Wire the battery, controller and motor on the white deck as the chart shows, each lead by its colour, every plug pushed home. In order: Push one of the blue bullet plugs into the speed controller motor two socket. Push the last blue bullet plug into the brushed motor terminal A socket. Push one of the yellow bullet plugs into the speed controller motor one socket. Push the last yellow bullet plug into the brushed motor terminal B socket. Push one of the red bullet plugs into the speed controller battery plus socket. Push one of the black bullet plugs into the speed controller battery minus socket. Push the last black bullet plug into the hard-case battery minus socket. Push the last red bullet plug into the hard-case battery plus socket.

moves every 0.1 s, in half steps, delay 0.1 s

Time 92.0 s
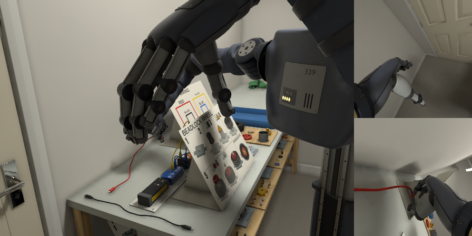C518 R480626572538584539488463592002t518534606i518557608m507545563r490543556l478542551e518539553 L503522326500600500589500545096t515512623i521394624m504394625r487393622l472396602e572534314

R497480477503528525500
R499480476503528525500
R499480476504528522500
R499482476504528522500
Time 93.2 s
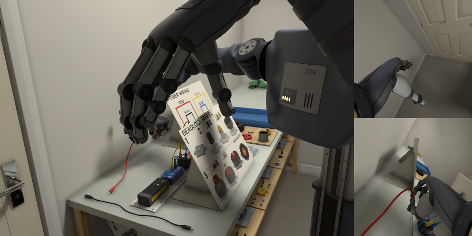C518 R478617556513594531561468572002t518534606i518557608m507545563r490543556l478542551e517538552 L503522326500600500589500545096t515512623i521394624m504394625r487393622l472396602e573534314

R503490474501532520500
R503490474502532521500
R503490474502532521500
R504492471501532520500
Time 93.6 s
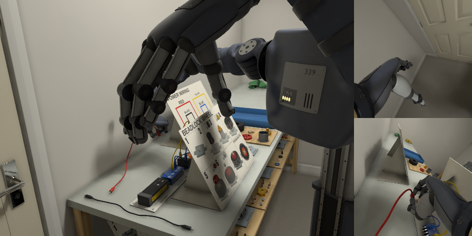C518 R478614551506595531581477554002t518534606i518557608m507545563r490543556l478542551e516538552 L503522326500600500589500545096t515512623i521394624m504394625r487393622l472396602e573534314

R504494471502534517500
R504494471501536515500
R502494472502536513500
R503496474501536511500
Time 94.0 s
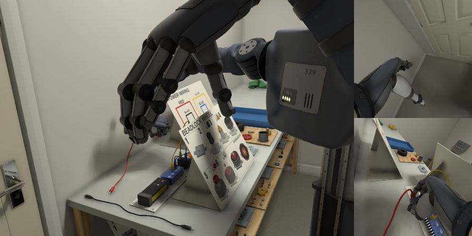C518 R479613545502595531594488531002t518534606i518557608m507545563r490543556l478542551e516538552 L503522326500600500589500545096t515512623i521394624m504394625r487393622l472396602e573534314

R504498471503536510500
R505496471503536510500
R505496471504536507500
R505498471503538505500
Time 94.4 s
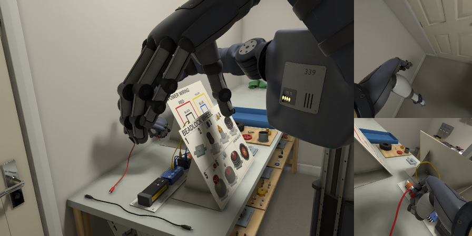C518 R480612538504594533600496501002t518534606i518557608m507545563r490543556l478542551e515538551 L503522326500600500589500545096t515512623i521394624m504394625r487393622l472396602e573534314

R505500471504538503500
R505500471503538501500
R505500471504536498500
R506500472504536496500
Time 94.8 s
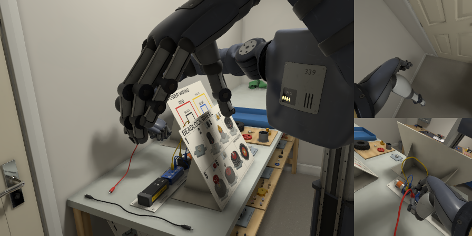C518 R481612532511594533597497477002t518534606i518557608m507545563r490543556l478542551e515539551 L503522326500600500589500545096t515512623i521394624m504394625r487393622l472396602e573534314

R508502471504538496500
R507504470504538496500
R507504470504538496500e496496497
R508506471504538494500
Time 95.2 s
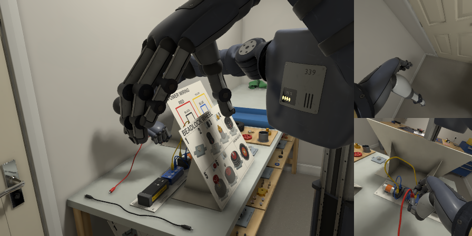C518 R483613526523592532587495451002t518534606i518557608m507545563r490543556l478542551e513541549 L503522326500600500589500545096t515512623i521394624m504394625r487393622l472396602e573534314

R509506473502538495500i502492495
R509510473504536494500i501493495
R510510475505536491500i502492495
R510514475504536489500i501493495
